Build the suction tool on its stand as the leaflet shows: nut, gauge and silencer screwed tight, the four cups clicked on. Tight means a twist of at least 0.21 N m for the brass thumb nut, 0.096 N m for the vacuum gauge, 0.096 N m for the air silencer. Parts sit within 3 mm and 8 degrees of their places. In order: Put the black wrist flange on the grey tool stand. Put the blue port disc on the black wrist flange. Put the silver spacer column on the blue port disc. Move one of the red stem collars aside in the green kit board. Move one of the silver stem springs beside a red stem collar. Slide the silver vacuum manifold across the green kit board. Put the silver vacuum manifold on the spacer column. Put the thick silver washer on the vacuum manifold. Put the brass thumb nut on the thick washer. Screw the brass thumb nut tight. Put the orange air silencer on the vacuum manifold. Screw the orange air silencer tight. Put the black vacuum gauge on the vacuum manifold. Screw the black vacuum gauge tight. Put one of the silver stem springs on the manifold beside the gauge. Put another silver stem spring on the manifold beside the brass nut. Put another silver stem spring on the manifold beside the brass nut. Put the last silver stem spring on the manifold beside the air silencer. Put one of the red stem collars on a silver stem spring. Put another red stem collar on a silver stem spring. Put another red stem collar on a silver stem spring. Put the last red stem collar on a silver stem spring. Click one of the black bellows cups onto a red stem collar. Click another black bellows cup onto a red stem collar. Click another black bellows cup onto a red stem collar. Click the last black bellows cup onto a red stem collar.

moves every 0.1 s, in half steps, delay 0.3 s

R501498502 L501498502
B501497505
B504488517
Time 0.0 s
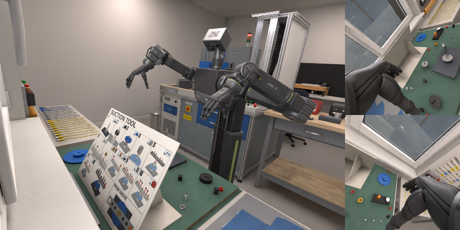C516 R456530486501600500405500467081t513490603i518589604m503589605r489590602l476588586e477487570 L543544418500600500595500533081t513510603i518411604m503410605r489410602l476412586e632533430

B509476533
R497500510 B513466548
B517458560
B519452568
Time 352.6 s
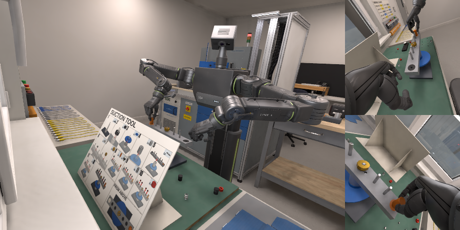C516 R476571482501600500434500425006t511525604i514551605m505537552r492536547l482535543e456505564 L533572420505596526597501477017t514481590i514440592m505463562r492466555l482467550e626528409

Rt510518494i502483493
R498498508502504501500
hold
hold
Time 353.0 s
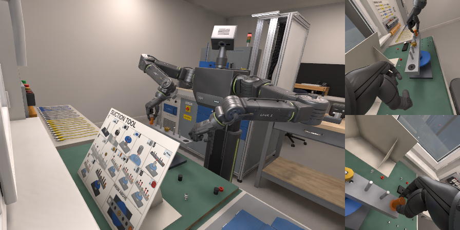C516 R476571482501600499415500447006t508525604i513551605m505537552r492536547l482535543e457499554 L533572420505596526597501477017t514481590i514440592m505463562r492466555l482467550e626528409

hold
Rt505509498i501492498
Rt500501500i500499500
Rt500499500i500501500
Rt500499500i500501500
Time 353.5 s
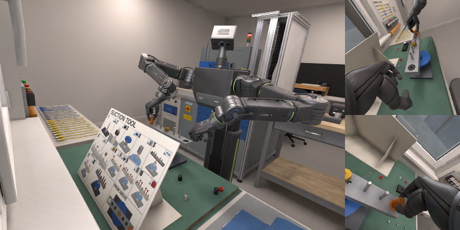C516 R476571482500600499414500450007t510525604i513551605m505537552r492536547l482535543e457499553 L533572420505596526597501477017t514481590i514440592m505463562r492466555l482467550e626528409

Rt500498499i500501499
Rt500497500i500502500
Rt501495500i500506499m500499504r500500502l500498502
Rt502497501i500506500r500499503l501498503
Ri500504500m500499507r500498506l500498505
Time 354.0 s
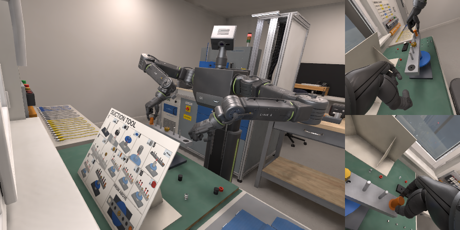C516 R476571483500600499413500450010t510523604i513554606m505537552r492536547l482535543e457499553 L533572420505596526597501477017t514481590i514440592m505463562r492466555l482467550e626528409

Rt502500500m500500505
Rm500500505r500500503l500499502
Rt501500500m500500502r500500502l501500501
R501498502500478500500m500500502r500500502l501500501e502488517
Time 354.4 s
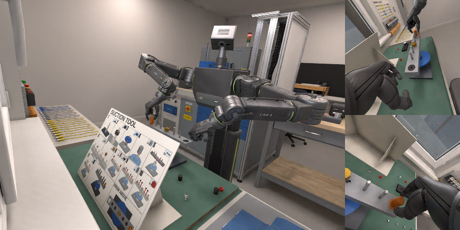C516 R476571483500600500413500450016t511519605i513560605m505536557r492535550l482533546e457499553 L533572420505596526597501477017t514481590i514440592m505463562r492466555l482467550e626528409

R501498502500440500500
R501500502501404498500l500500501e499494585
R501500504501384498500r500500501l500500501e496518605
R499500504498376499500e500528598
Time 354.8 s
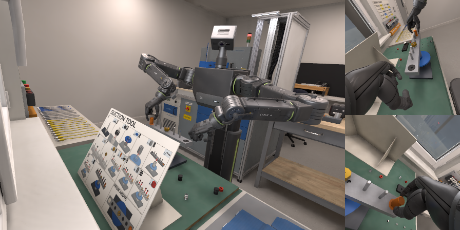C516 R476571483500600500414500448016t512519604i513560605m505536561r492534554l482533548e457498554 L533572420505596526597501477017t514481590i514440592m505463562r492466555l482467550e626528409

R499498504498372499500e501532579
R497498503496374499500
R498494499496378499500e497534524
R497494497494382498500e492552506
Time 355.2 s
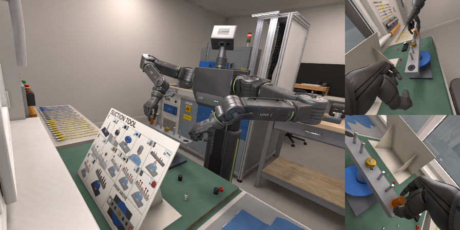C516 R476571483501600502457502410016t512519605i513560605m505536562r492534555l482533550e457499568 L533572420505596526597501477017t514481590i514440592m505463562r492466555l482467550e626528409

R499494498497380497500
R500496500497376497500
R502496501497372495500
R504498499497372495500e491530421
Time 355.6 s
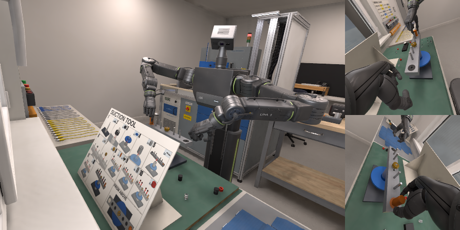C516 R476571483499600503517503401016t512519605i513560605m505536562r492534555l482533550e457504574 L533572420505596526597501477017t514481590i514440592m505463562r492466555l482467550e626528409

R506498500499372496500
R504498499499388498500e500502402
R504498501501424498500
hold
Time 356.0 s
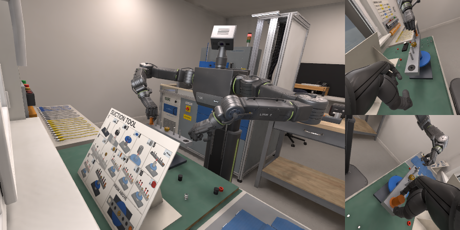C516 R475571483499600501581502442016t512519605i513560605m505536562r492534555l482533550e455512566 L532572420505596526597501477017t514481590i514440592m505463562r492466555l482467550e626528409

R501498502500486500500
hold
hold
R501500502
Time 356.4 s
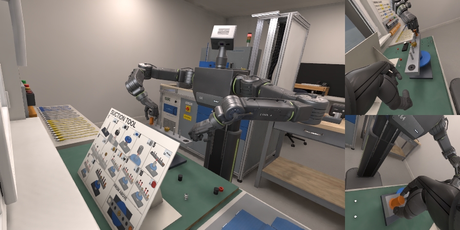C516 R476571482500600501599500487016t512519605i513560605m505536562r492534555l482533550e455513555 L533572420505596526597501477017t514481590i514440592m505463562r492466555l482467550e626528409

Rt500502500i499498500
Rt501505500i500495500
Rt500505500i500494500
Rt500505500i500494500
Rt500504500i500494500
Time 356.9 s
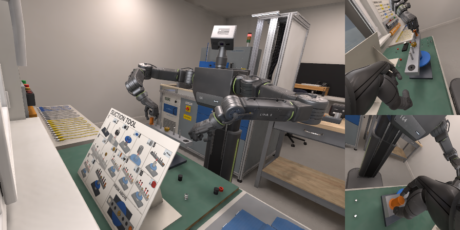C516 R476571482500600500599500490016t512519605i513560605m505536562r492534555l482533550e455513554 L533572420505596526597501477017t514481590i514440592m505463562r492466555l482467550e626528409

Rt500502500i500499500
Rt500507498i501491497
Rt501516495i503483494m500500498r500500497l500500498
Rt502523491i504477490m500500497
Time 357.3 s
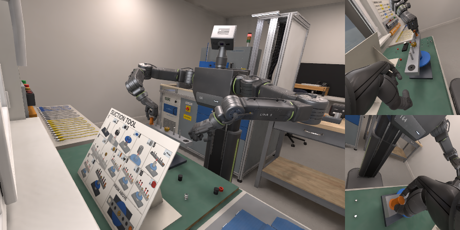C516 R476571482500600501599500490007t513525605i513553605m505536562r492534555l482533550e455513554 L533572420505596526597501477017t514481590i514440592m505463562r492466555l482467550e626528409

Rl501500498
R499498504500502500500t502523491i503476490m500500497r500500498l501501498
R501498504500518500500m500500497r500500498
R501498504500542500500r500500498l500500498e499490533
R501498504500560500500t503521492i501478490m500500497r500500498l500500498
R499498502500570500500t503513496i499486495r500500498
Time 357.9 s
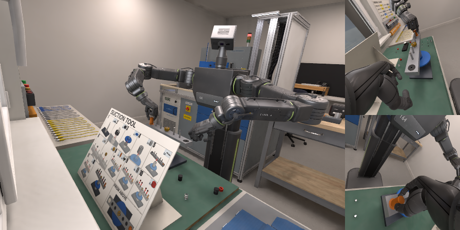C516 R476571482500600501599500489005t513527604i516553606m505536558r492534552l483533547e455513554 L533572420505596526597501477017t514481590i514440592m505463562r492466555l482467550e626528409

R499498502500574500500t505512496i500487495m500500498r500500498l500500498
R500498500500572500500t507513496i501486495m500501498r499500498l500501498
R498498499498556499500t509515496i502485495r499501498
Rt510518494i502483494e502488521
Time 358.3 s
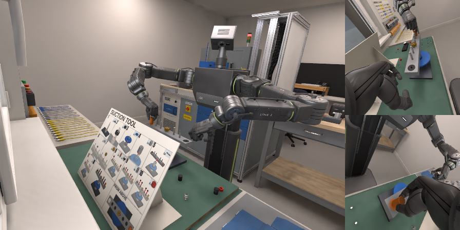C516 R476571482500600501591500458005t509526604i513552605m505536555r492534550l482533545e455511561 L533572420505596526597501477017t514481590i514440592m505463562r492466555l482467550e626528409

R498498501t511521493i503481493m500501499l500501500
Rt511519493i502482493r500501499
Rt512518494i502483494l500501500
Rt512516494i501485494r500501499
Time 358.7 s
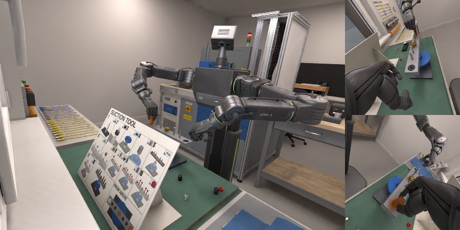C516 R476571482501600501575500434006t508526604i514552605m505537553r491535548l482534543e455510568 L533572420505596526597501477017t514481590i514440592m505463562r492466555l482467550e626528409

Rt508510497i501491497
Rt501502500i500498500r500499500
Rt499499500i500501500
Rt500499500i500501500
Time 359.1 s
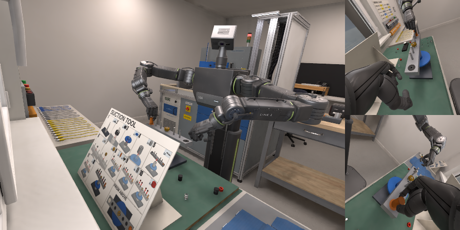C516 R476571482501600501575500434006t508526604i514552605m505538552r491536547l482535543e455509568 L533572420505596526597501477017t514481590i514440592m505463562r492466555l482467550e626528409

Rt500498500i500501500
Rt500497500i500501500
Rt502494500i500505499m500499503r500500502l500499502
Rt503495500i499506499m500500505r500499505
Rt504497500i499504499m500500505r500499504l501498504
Ri499501500m500500505l500499502
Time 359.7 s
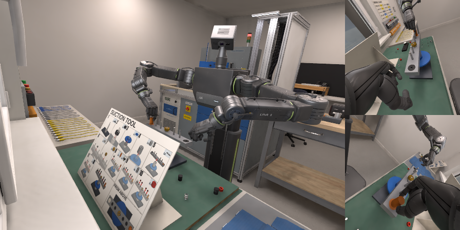C516 R476571482501600500575500434011t507523604i514556606m505538552r492535547l482535543e455509568 L533572420505596526597501477017t514481590i514440592m505463562r492466555l482467550e626528409

Rt502500500m500499504r500500502l501498503
Rm500499504
Rm500500502r500500502l501499502
Rm500500502r500500502
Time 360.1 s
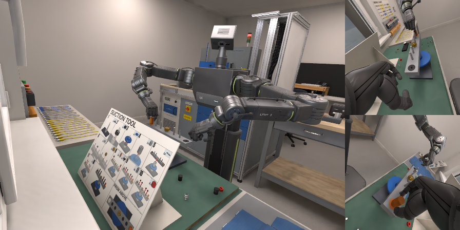C516 R476571482500600500575500434017t511519604i513560605m505537559r492534552l482533546e455509568 L533572420505596526597501477017t514481590i514440592m505463562r492466555l482467550e626528409

Rl500500501
Rr500500502
R501500502500504500500
R501500502500530500500l500501501
R499500502501566502500
R499500504501596502500
R501498504500610500500e511460534
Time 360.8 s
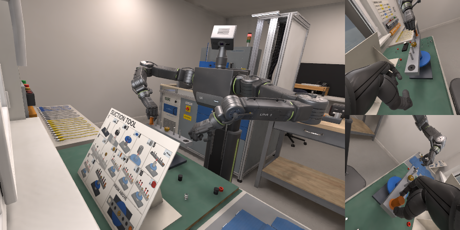C516 R476571482501600501574500433017t512519604i513560605m505537562r492533555l482532549e455509568 L533572420505596526597501477017t514481590i514440592m505463562r492466555l482467550e626528409

R505498504498614499500e506490522
R506496500496614499500
R503496497496588501500
R499494496496554501500
